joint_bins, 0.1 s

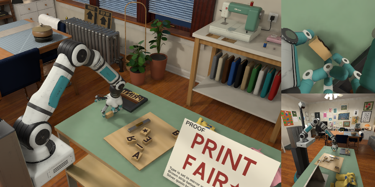R joints -6 42 99 25 39 -7, 618 123 29, 3 27 -96, 99 -12 0, 47, tips 0 -57 147, 112 -36 129, 11 15 147, -11 15 147, 20 7 94. Torso joints 653. Base. Camera -298 -827 1044, 65 52 -56, 63 -78 1

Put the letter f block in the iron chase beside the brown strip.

119 131 121 96 136 161 76 128 128 128 128 128 128 128 128 128 128 128 128 128 128 128 128 128 128 128
